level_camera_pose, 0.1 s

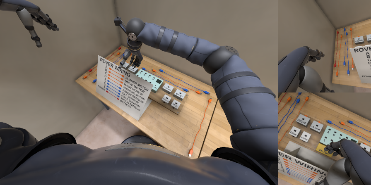R -72 397 422, -52 83 -21, 49 49 72, 93, tips 15 -7 124, 21 100 125, 4 101 125, -12 102 122, -28 101 104. L -370 217 398, 0 100 0, -8 0 -100, 96, tips 15 12 123, 21 -106 124, 4 -106 125, -13 -107 122, -28 -104 102. Base. Camera 1448, 0 86 51, 100 0 0
R482599355448583479549549572093t500500500i500500500m500500500r500500500l500500500 L408554350500600500492500400096t500500500i500500500m500500500r500500500l500500500 B500500500

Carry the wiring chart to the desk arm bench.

R478606354448583479549549572083t500506500i500496500m500495500r500495500l500497502
